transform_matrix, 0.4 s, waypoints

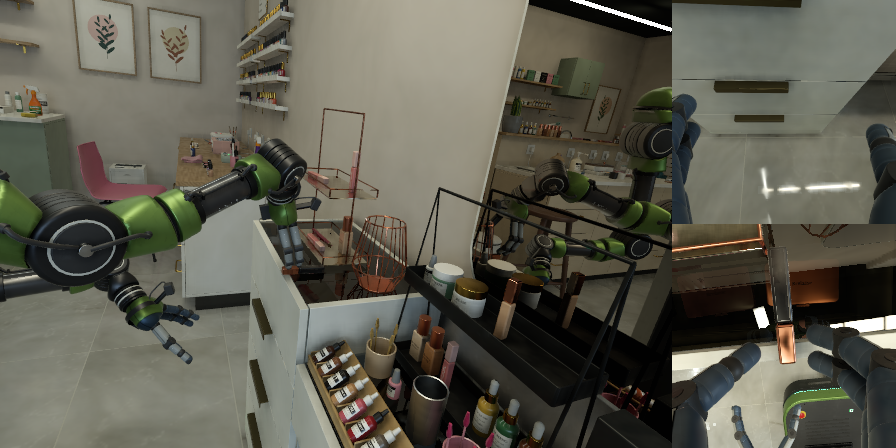R 718 158 900, 22 -1 -97, -2 -100 0, 36, tips 0 -27 145, 12 26 147, -12 26 146. L 502 227 674, 76 -5 -65, -8 -100 -2, 126, tips 0 75 145, 12 -74 147, -12 -74 147. Camera 503 -580 1231, 38 88 -30, 93 -36 11
right matrix: 0.974 -0.019 0.224 0.718 -0.017 -1.000 -0.009 0.158 0.225 0.005 -0.974 0.900; gripper: 0.036; thumb: 0.000 -0.027 0.145; index: 0.012 0.026 0.147; middle: -0.012 0.026 0.146
left matrix: 0.647 -0.081 0.758 0.502 -0.067 -0.997 -0.049 0.227 0.760 -0.019 -0.650 0.674; gripper: 0.126; thumb: 0.000 0.075 0.145; index: 0.012 -0.074 0.147; middle: -0.012 -0.074 0.147

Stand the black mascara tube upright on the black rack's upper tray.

right matrix: 0.987 -0.019 0.159 0.722 -0.018 -1.000 -0.003 0.156 0.159 0.000 -0.987 0.880; gripper: 0.026; thumb: 0.000 -0.020 0.145; index: 0.012 0.020 0.146; middle: -0.012 0.021 0.146
left matrix: 0.646 -0.081 0.759 0.502 -0.068 -0.997 -0.049 0.227 0.760 -0.020 -0.649 0.674
